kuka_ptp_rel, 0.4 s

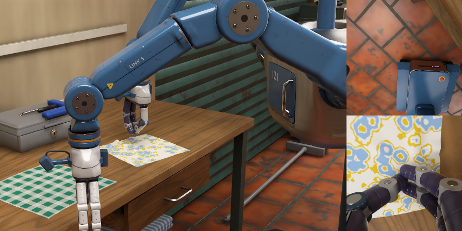R joints 150 23 118 -50 -34 92, 478 -332 53, 6 -12 -99, 47 -87 13, 0, tips 0 -4 144, 12 3 146, -12 4 146. L joints 125 0 66 0 -57 90, 660 225 70, 0 0 -100, 0 -100 0, 126, tips 0 75 145, 12 -74 147, -12 -74 147. Torso joints 616. Camera 717 1200 567, -21 -93 -29, -98 22 1

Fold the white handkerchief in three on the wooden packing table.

R: PTP_REL {A1 -1.14, A2 3.39, A3 -2.60, A4 0.79, A5 -1.51, A6 -3.68}
R: GRIP(11.4)
R: SET_thumb({thumb_x 0.0, thumb_y -14.2, thumb_z 1.2})
R: SET_index({index_x 0.0, index_y 13.1, index_z 0.7})
R: SET_middle({middle_x 0.0, middle_y 12.5, middle_z 1.2})
L: PTP_REL {A1 -0.06, A2 -0.08, A3 -0.11, A4 0.01, A5 -0.07, A6 0.06}
